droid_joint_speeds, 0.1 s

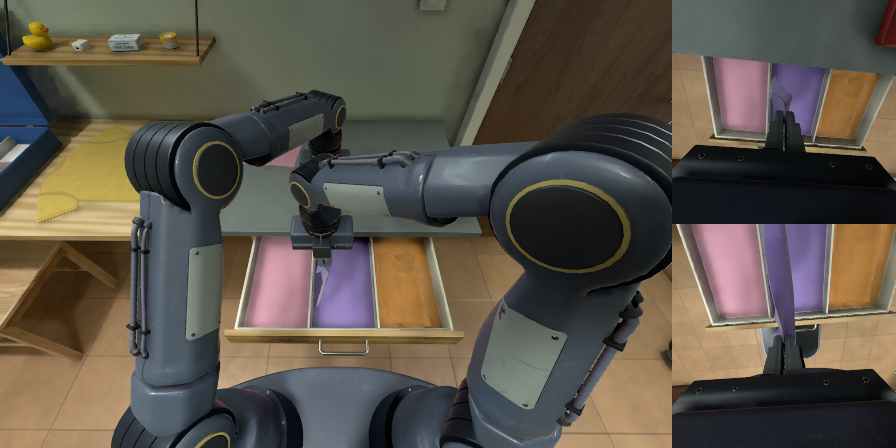R joints -51 33 -13 102 -10 59 45, 364 25 1009, -1 0 -100, 0 -100 0, 2. L joints -27 51 -6 65 -14 73 28, 558 24 1007, 0 0 -100, 0 -100 0, 2. Torso joints 529. Base. Head 0 52. Camera 48 0 1536, 61 0 -79, 0 -100 0

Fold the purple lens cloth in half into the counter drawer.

[0.00, 0.00, 0.00, 0.00, 0.00, 0.00, 0.00, 1.00, 0.00, 0.00, 0.00, 0.00, 0.00, 0.00, 0.00, 1.00, 0.000, 0.000, 0.000, 0.00, 0.00, 0.00]
